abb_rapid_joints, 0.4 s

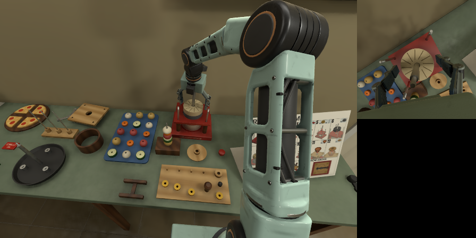R joints 3 38 24 88 -28 49 49, 621 110 174, 21 -6 -98, -29 -96 0, 116. Torso joints 449. Base. Head 4 46. Camera 0 141 706, 69 5 -72, 7 -100 0
MoveAbsJ [2.8,38.0,23.6,88.1,-28.2,48.8,49.3], vmax, fine, tool0;
g_MoveTo 115.6;
Set_torso [449.0];
Set_base [0.0,0.0,0.0];
Set_head [4.1,46.1];

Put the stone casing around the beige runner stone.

MoveAbsJ [4.9,38.6,26.8,75.5,-26.4,60.4,42.6], vmax, fine, tool0;
Set_base [-0.1,0.2,0.0];
